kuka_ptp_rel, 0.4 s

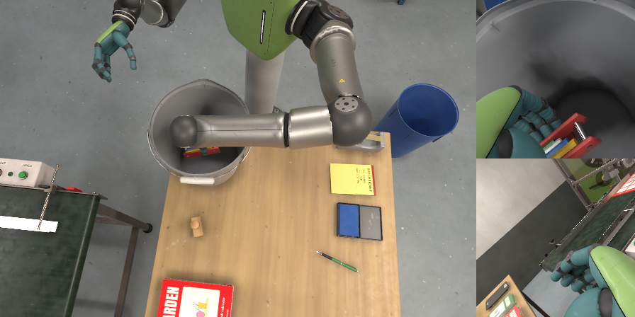R joints 19 27 -5 139 40 -64 87, 491 -112 314, 35 91 -22, 94 -34 6, 56, tips 15 14 124, 21 84 126, 4 86 125, -12 86 122, -28 89 109. L joints 119 38 -122 101 -47 72 95, 462 162 187, 15 21 -97, 64 72 26, 30, tips 16 -24 124, 21 -70 125, 4 -69 125, -12 -68 121, -28 -66 109. Camera 631 460 1027, -23 -22 -95, -69 72 0

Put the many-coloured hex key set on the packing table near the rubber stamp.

R: PTP_REL {A1 5.77, A2 5.59, A3 -2.35, A4 -3.08, A5 11.65, A6 -1.44, A7 -7.56}
R: GRIP(62.1)
R: SET_thumb({thumb_x -0.7, thumb_y -12.6, thumb_z 0.5})
R: SET_index({index_x 0.0, index_y 4.6, index_z -0.1})
L: PTP_REL {A1 7.83, A2 3.45, A3 1.41, A4 -5.99, A5 8.09, A6 11.82, A7 1.26}
L: GRIP(15.6)
